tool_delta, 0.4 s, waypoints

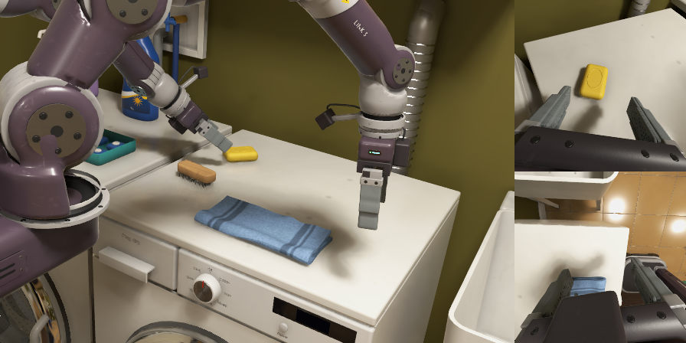R 218 410 821, 7 100 -4, -31 -1 -95, 94. L -50 482 1266, 70 65 31, 39 2 -92, 88. Camera 1400, 3 41 91, 100 -9 0

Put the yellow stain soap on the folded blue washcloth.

R503505497500500498501 L502486506504504494500
